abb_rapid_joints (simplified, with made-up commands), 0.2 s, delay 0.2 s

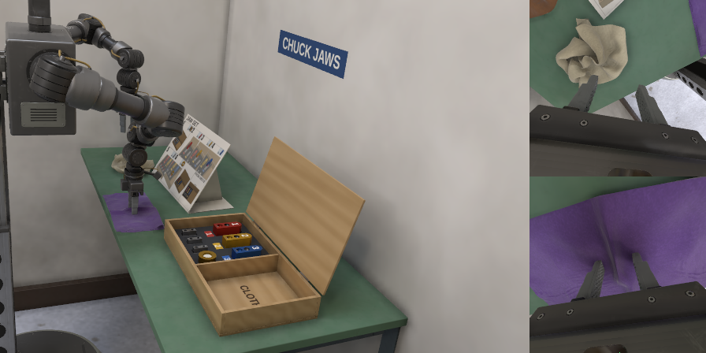R joints 70 -12 -121 86 -62 -18 8, 350 41 14, 0 0 -100, 2 -100 0, 45. L joints 102 64 -121 121 -70 -7 -79, 399 420 204, 1 1 -100, -70 -71 -2, 60. Torso joints 922. Base. Camera -34 -1774 880, 42 84 -35, 91 -40 12
T_ROB_R: MoveAbsJ [70.2,-11.6,-120.9,86.3,-62.0,-17.6,7.8], v10, fine, tool0;
T_ROB_R: g_MoveTo 45.1;
T_ROB_L: MoveAbsJ [102.2,63.9,-121.2,121.5,-69.8,-6.7,-79.4], v10, fine, tool0;
T_ROB_L: g_MoveTo 60.0;
Set_torso [922.3];
Set_base [0.0,0.0,0.0];

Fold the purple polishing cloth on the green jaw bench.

T_ROB_R: MoveAbsJ [70.0,-11.5,-121.1,86.0,-61.8,-17.7,7.5], v10, fine, tool0;
T_ROB_R: g_MoveTo 39.6;
T_ROB_L: MoveAbsJ [102.2,63.9,-121.2,121.4,-69.8,-6.6,-79.4], v10, fine, tool0;
